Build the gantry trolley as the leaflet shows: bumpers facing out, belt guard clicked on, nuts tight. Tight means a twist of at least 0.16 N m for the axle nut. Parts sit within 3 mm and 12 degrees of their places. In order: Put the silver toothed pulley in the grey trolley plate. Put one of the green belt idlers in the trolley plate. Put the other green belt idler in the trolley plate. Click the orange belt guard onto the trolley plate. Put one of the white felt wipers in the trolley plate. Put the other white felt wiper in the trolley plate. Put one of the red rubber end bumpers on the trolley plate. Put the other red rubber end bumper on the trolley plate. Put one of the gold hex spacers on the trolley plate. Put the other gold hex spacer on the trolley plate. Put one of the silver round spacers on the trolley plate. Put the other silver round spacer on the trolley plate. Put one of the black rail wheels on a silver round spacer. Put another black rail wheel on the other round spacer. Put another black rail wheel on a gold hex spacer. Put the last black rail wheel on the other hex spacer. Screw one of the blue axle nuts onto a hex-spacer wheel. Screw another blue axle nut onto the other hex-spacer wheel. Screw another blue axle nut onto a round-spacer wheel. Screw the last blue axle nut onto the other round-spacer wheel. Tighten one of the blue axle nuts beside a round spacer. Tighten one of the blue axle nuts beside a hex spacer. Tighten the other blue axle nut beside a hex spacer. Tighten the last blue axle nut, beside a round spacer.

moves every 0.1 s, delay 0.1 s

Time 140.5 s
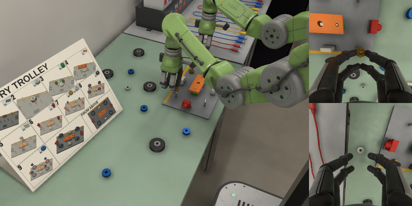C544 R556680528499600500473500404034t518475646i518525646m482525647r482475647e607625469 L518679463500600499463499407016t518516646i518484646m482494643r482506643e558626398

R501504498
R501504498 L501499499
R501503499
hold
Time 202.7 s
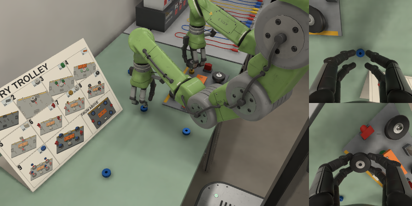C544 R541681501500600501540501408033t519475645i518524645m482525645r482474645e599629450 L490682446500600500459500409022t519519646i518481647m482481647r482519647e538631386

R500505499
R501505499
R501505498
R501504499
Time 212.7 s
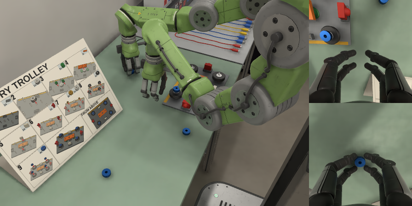C544 R474692502500600500540500408012t519486647i518515647m482514647r482485646e543609472 L500675447500600501459501409020t519518647i518482646m482482647r482518646e542632384

Rt500504500i500495500r500505500
Rt500501500i500499500m500498500r500501500
Rt500506497i500491496m500490496r500509497
Rt500511495i500485493m500484492r500515493
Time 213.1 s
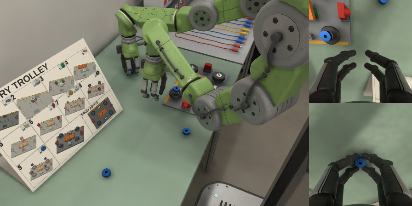C544 R474692502500600500540500408006t519489647i518511647m482510647r482488646e543609472 L500675447500600501459501409020t519518647i518482646m482482647r482518646e542632384

Ri500485493
Ri500490495m500489495r500510495
R502494499t499505498i500492497m500491497r500508497
R501485499i500494497m500493497r500507497
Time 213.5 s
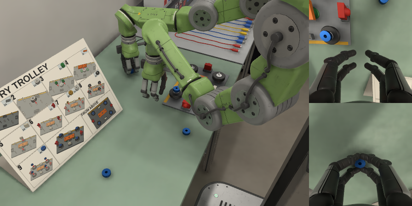C544 R474691502500600500540500408000t519494645i518505644m482505645r482493644e544609472 L500675447500600501459501409020t519518647i518482646m482482647r482518646e542632384

R501475499t499504499i500495499m500494498r500506498
R501467499t500503499i500496499m500495498r500505498
R501467499i500497499m500496498
R501473499t499502499i500498499m500498499r500503499
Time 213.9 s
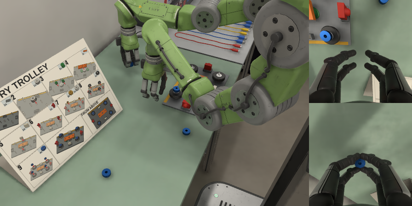C544 R474679502499600501540501408000t519493645i518506645m482505645r482492645e546609471 L500675447500600501459501409020t519518647i518482646m482482647r482518646e542632384

R501483499t499501500i500499500m500499500r500501500
Rt499500500i500500501m500501500
Ri500501500r500500501
Rt499500500
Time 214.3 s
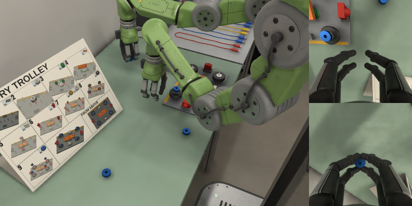C544 R474675502499600500540500408000t519492646i518507646m482507646r482492646e546608471 L500675447500600501459501409020t519518647i518482646m482482647r482518646e542632384

Ri500501500m500501500r500499500
Rt500499501 B496500500
Rt500499500r500499500 B484500500
B468500500
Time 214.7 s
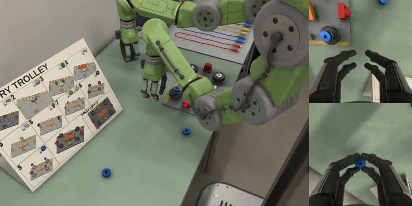C544 R475676502500600500540500408001t519491647i518508646m482508646r482491646e548608470 L502676446501600500459501409020t519518647i518482646m482482647r482518646e545632383

B454499499
Rt500501500m500499500r500501500 B448499499
Rt500502499i500498499m500497499r500503499 B450499499
Ri500497499 B458500499
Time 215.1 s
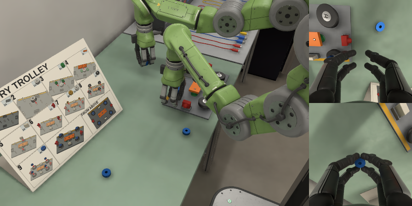C544 R497674492499600501539501408000t519492646i518508646m482508646r482491646e568609461 L523674436500600501458501409020t519518647i518482646m482482647r482518646e564632374

B472500499
Ri500498500m500498500
hold
hold
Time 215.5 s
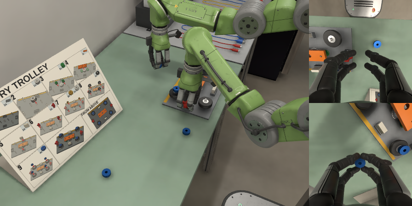C544 R503675489499600500539501408000t519492646i518508646m482508646r482491646e573608459 L529675434500600501458501409020t519518647i518482646m482482647r482518646e570632372

Rt499501500r500502499
Rt499500500i500499499m500499499r500501499
Ri500500499
Ri500501500m500500499r500500501
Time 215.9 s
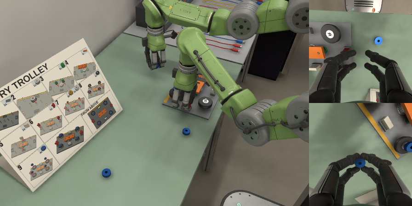C544 R501675490500600500539500408000t519492646i518508646m482508646r482491646e573609459 L527675434500600501458501409020t519518647i518482646m482482647r482518646e570632371

Rr500501500
Rt500502499i500498499m500498499r500503499
Ri500497499m500497499
R503500500 L498500498
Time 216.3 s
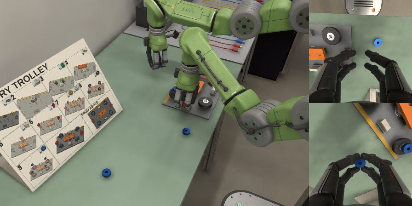C544 R502675490500600500539500408000t519492646i518508645m482508646r482491646e573608459 L528675434500600501458501409020t519518647i518482646m482482647r482518646e570632371

R516499503500499500500m500497499r500503499 L493500491
R531500508500498500500i500497499m500497499 L485500482
R548503512500497500500 L472501471
R558505516500496500500 L461503464
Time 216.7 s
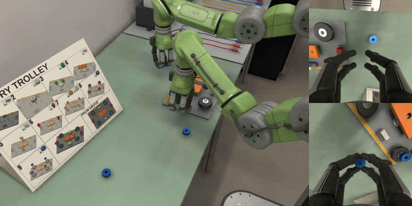C544 R514676493499600500542501409000t519492646i518507645m482507645r482492646e583615458 L520676427500600501458501409020t519518647i518482646m482482647r482518646e568633369

R560507517500496499500 L455505459
R555507517500497499500 L454506458
R542506513500498499500 L454506457
R527504508 L455506457
